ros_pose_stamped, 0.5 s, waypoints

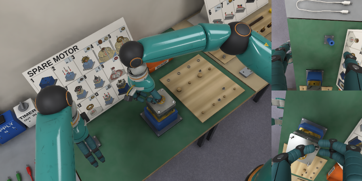R 562 -18 130, -8 -6 -100, 98 20 -9, 6, tips 0 -12 129, 12 11 130, -12 12 131. L 596 225 172, 0 0 -100, 97 -25 0, 126, tips 0 76 146, 12 -74 147, -12 -74 147. Base. Camera 277 262 778, 44 -36 -82, -75 -65 -11
right_pose: {position: {x: 0.5616, y: -0.0176, z: 0.1295}, orientation: {x: -0.632, y: -0.773, z: 0.047, w: 0.013}}
right_gripper: {position: 0.0065}
right_thumb: {thumb_x: 0.0000, thumb_y: -0.0121, thumb_z: 0.1293}
right_index: {index_x: 0.0115, index_y: 0.0110, index_z: 0.1305}
right_middle: {middle_x: -0.0115, middle_y: 0.0119, middle_z: 0.1309}
left_pose: {position: {x: 0.5961, y: 0.2250, z: 0.1718}, orientation: {x: -0.791, y: -0.612, z: 0.002, w: 0.002}}
left_gripper: {position: 0.1261}
left_thumb: {thumb_x: 0.0000, thumb_y: 0.0757, thumb_z: 0.1458}
left_index: {index_x: 0.0115, index_y: -0.0741, index_z: 0.1466}
left_middle: {middle_x: -0.0115, middle_y: -0.0739, middle_z: 0.1466}
base: {forward: 0.0000, left: 0.0000, turn_left: 0.000}

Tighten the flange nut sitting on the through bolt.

right_pose: {position: {x: 0.5605, y: -0.0184, z: 0.1296}, orientation: {x: -0.591, y: -0.805, z: 0.046, w: 0.017}}
right_gripper: {position: 0.0000}
right_thumb: {thumb_x: 0.0000, thumb_y: -0.0066, thumb_z: 0.1271}
right_index: {index_x: 0.0115, index_y: 0.0056, index_z: 0.1286}
right_middle: {middle_x: -0.0115, middle_y: 0.0057, middle_z: 0.1286}
left_pose: {position: {x: 0.5959, y: 0.2249, z: 0.1716}, orientation: {x: -0.791, y: -0.612, z: 0.002, w: 0.002}}
left_gripper: {position: 0.1258}
left_thumb: {thumb_x: 0.0000, thumb_y: 0.0756, thumb_z: 0.1459}
left_index: {index_x: 0.0115, index_y: -0.0740, index_z: 0.1467}
left_middle: {middle_x: -0.0115, middle_y: -0.0738, middle_z: 0.1467}
